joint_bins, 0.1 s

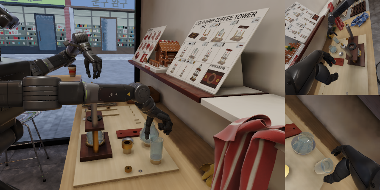R joints 101 11 -106 47 100 -46 7, 704 -42 907, 0 0 -100, 87 50 0, 80, tips 15 -1 125, 24 94 126, 6 95 126, -10 40 66, -22 39 59. L joints 129 78 -88 127 106 -78 19, 362 253 1094, 0 0 -100, -82 57 0, 30, tips 15 -24 124, 24 -70 125, 6 -69 125, -10 -40 66, -21 -39 60. Torso joints 236. Base. Camera 642 -770 1281, 0 96 -27, 100 1 2

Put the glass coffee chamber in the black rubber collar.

126 128 128 128 127 129 128 214 128 128 128 128 128 128 128 128 128 128 128 128 128 128 128 128 128 128 128 128 128 128 81 128 128 128 128 128 128 128 128 128 128 128 128 128 128 128 128 128 128 128
